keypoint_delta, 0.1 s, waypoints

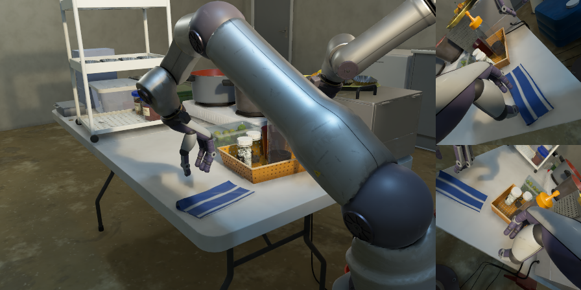R 245 324 968, 12 98 -18, -54 21 81, 35, tips 17 26 137, 25 77 138, 5 77 138, -14 78 134. L -68 377 926, -7 100 -6, -72 -10 -68, 42, tips 17 -22 137, 25 -81 139, 6 -81 138, -15 -81 134. Camera 481, -1 32 95, 100 3 0

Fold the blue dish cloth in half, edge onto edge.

R500500500502500496496502503t500500500i500501500m500501501r500500501 L512544513497500495503501502t500500500i500500500m500500500r500500499
